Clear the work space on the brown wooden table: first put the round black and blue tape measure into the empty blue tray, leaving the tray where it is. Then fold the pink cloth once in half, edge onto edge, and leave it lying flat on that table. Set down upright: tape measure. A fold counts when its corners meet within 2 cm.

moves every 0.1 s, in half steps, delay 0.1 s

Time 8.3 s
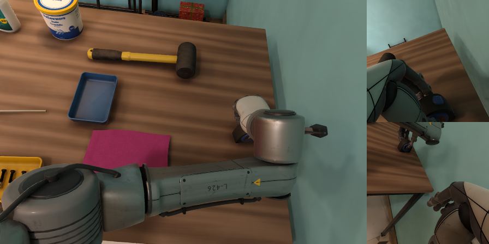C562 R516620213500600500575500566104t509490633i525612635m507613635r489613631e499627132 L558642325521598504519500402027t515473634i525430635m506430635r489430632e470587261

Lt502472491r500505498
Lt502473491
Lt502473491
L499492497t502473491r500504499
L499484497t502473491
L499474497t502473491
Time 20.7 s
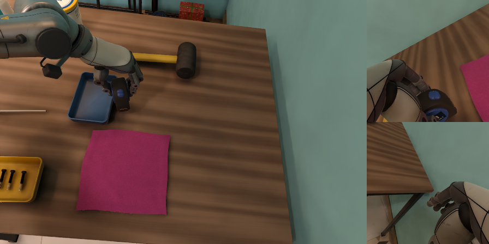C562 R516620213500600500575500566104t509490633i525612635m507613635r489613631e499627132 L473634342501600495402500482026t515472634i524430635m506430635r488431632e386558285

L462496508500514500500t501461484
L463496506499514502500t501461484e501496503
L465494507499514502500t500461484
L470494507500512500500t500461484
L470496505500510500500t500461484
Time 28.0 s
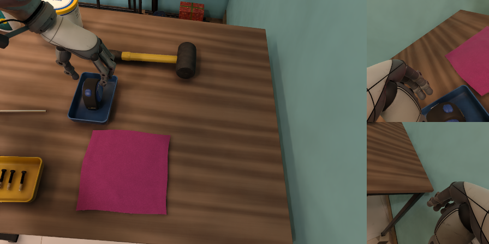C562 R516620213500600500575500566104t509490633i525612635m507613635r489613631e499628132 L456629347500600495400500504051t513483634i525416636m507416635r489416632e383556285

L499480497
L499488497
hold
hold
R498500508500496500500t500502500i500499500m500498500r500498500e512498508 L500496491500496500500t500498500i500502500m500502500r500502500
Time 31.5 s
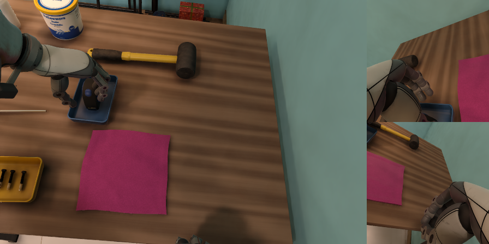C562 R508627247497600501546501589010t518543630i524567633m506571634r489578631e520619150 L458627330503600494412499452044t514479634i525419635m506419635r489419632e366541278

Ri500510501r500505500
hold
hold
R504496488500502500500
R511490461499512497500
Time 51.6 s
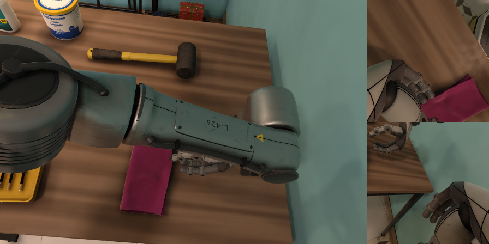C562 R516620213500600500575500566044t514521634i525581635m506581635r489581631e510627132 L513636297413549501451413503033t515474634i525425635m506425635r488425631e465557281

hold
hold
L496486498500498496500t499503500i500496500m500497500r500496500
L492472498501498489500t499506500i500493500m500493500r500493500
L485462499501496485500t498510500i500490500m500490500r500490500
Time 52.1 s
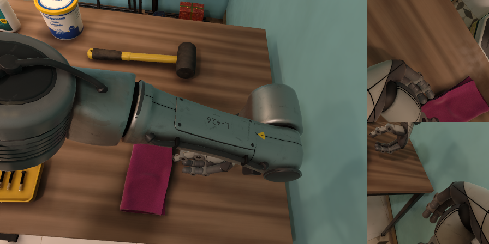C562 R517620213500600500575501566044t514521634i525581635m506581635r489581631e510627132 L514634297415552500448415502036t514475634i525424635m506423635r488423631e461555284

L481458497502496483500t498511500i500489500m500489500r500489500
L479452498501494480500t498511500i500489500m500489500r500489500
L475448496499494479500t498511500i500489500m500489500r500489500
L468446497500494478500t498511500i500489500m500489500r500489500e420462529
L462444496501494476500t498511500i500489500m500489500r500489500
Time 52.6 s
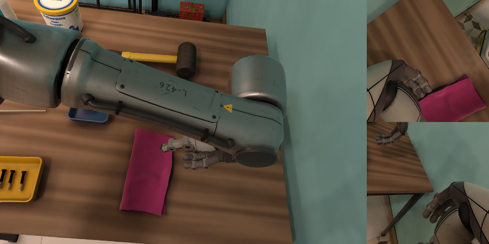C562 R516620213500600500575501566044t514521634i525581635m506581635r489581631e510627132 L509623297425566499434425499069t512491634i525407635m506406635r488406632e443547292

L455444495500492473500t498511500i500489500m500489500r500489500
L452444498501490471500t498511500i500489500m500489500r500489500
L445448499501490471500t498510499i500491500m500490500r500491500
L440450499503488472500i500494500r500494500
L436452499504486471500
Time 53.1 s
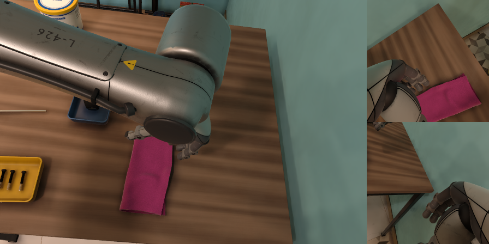C562 R516620213500600500575501566044t514521634i525581635m506581635r489581631e510627133 L497610297445583496417445492104t509509633i525389635m506389636r488389632e414537295

L429456498503486472500
L425460498503486472500
L425466498504488475500
L427468499503490477500
L429470498502490479500
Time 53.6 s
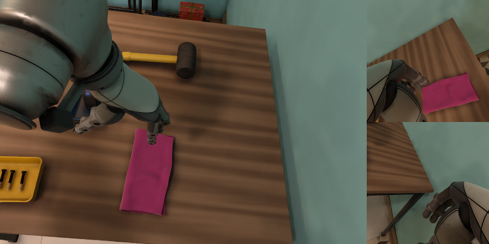C562 R516620213500600500575501566044t514521634i525581635m506581635r489581631e510627133 L481601297466594495408466481104t509510633i525389635m506388635r488387632e388527290

L435476496501490480500
L439480496503492481500
L448484496503494486500
L459488497501494489500
L477492497
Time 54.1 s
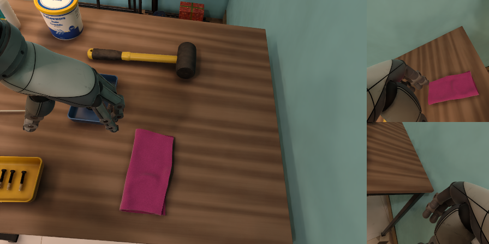C562 R516620213500600500575500566044t514521634i525581635m506581635r489581631e510627133 L464595296485599496405484473104t509510633i525389635m506388635r488387632e366510275

hold
L499498497500500500500
hold
hold
Rt500498500i500502500m500502500r500502500 L500498496
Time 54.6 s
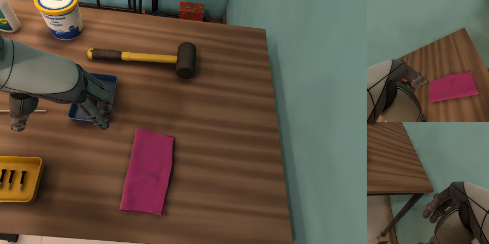C562 R516620213500600500575500566044t514521634i525581635m506581635r489581631e510627133 L463594297486599496405486472104t509510633i525389635m506388635r488387632e365508273

Rt499494500i500505500m500505500r500505500
Rt499491500i500508500m500508500r500508500
Rt498489500i500510500m500510500r500510500
Rt498489500i500511500m500511500r500511500
Rt498489500i500511500m500511500r500511500
Rt498489500i500511500m500511500r500511500
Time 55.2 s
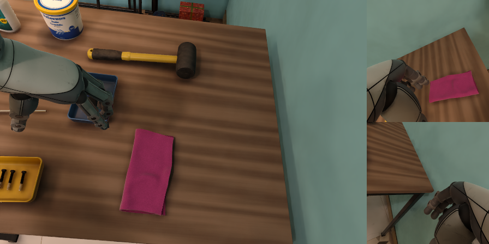C562 R516620213500600500575500566070t512508634i525594635m507594635r489595632e510627133 L463594297486599496405486472104t509510633i525389635m506388635r488387632e365509274

Rt498489500i500511500m500511500r500511500
Rt498489500i500508501m500511500r500511500
Rt499491499i500506500m500510500r500509500
Ri500506499r500506500
hold
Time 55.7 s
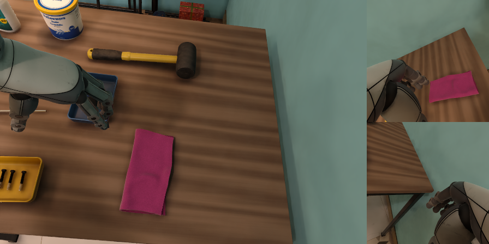C562 R516620213500600500575500566102t509491633i525608636m507611635r489611632e510627133 L463594297486599496405486472104t509510633i525389635m506388635r488387632e365509274

hold
hold
hold
hold
hold
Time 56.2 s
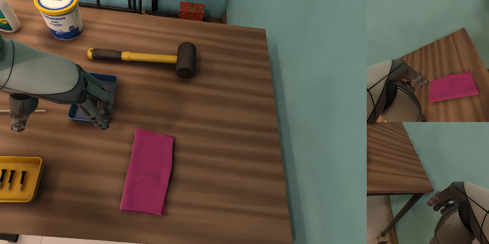C562 R516620213500600500575500566104t509490633i525613635m507613635r489613632e510627133 L463594297486599496405486472104t509510633i525389635m506388635r488387632e365509274

hold
hold
hold
hold
hold
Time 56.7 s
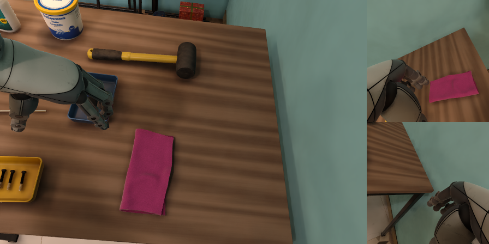C562 R516620213500600500575500566104t509490633i525613635m507613635r489613632e510627133 L463594297486599496405486472104t509510633i525389635m506388635r488387632e365509274

done
